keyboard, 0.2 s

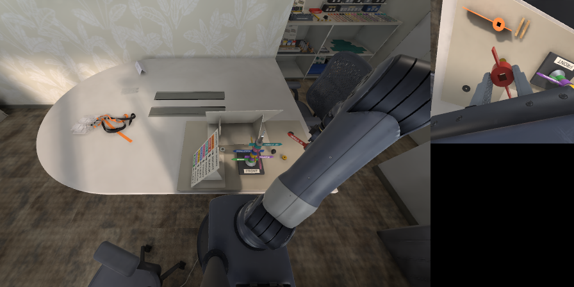R 459 586 377, 0 100 1, -76 1 -65, 36. Base. Head 0 56. Camera 818, 0 83 56, 100 0 0

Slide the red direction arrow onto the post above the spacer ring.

> a10 r28 w2 e7 x36
